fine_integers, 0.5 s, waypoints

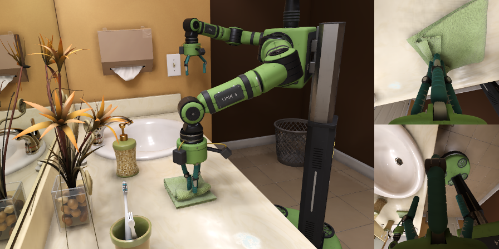R 496 43 1054, 0 0 -100, 0 -100 0, 102. L 159 682 839, 0 0 -100, 76 -65 0, 8. Camera -198 1319 1272, 48 -82 -32, -87 -49 -4
49619,4262,105394,-31414,-14,-2,10193,15914,68189,83862,28565,13042,41,779

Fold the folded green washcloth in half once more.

49615,4227,105392,-31415,-3,4,10200,17494,66792,86541,28617,13058,-47,488
